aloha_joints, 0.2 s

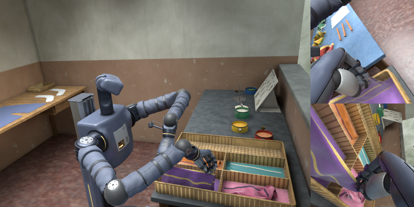R joints 82 37 -70 95 88 -58 -50, 609 -57 928, 52 5 -85, -8 100 1, 0, tips 15 36 123, 21 48 125, 4 44 124, -13 47 122, -28 49 110. L joints 107 22 -95 111 105 -48 1, 394 -84 933, 0 -1 -100, -6 100 -1, 0, tips 15 -35 123, 21 -48 124, 4 -46 125, -13 -47 122, -27 -49 109. Torso joints 551. Base. Camera 819 -1015 1630, -40 85 -34, 91 40 -8
[1.868, 0.391, -1.652, 1.934, 1.835, -0.846, 0.012, 0.00, 0.015, -0.035, 0.123, 0.021, -0.048, 0.124, 0.004, -0.046, 0.125, -0.013, -0.047, 0.122, -0.027, -0.049, 0.109, 1.429, 0.640, -1.221, 1.651, 1.538, -1.011, -0.869, 0.00, 0.015, 0.036, 0.123, 0.021, 0.048, 0.125, 0.004, 0.044, 0.124, -0.013, 0.047, 0.122, -0.028, 0.049, 0.110, 0.551, 0.000, 0.000, 0.000]

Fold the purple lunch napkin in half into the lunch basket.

[1.859, 0.371, -1.662, 1.926, 1.814, -0.831, 0.027, 0.00, 0.017, -0.044, 0.120, 0.020, -0.043, 0.122, 0.004, -0.043, 0.123, -0.013, -0.048, 0.121, -0.028, -0.050, 0.109, 1.413, 0.660, -1.217, 1.653, 1.545, -1.004, -0.894, 0.00, 0.016, 0.045, 0.120, 0.020, 0.041, 0.122, 0.005, 0.043, 0.123, -0.013, 0.047, 0.122, -0.027, 0.050, 0.110, 0.551, 0.000, 0.000, 0.000]
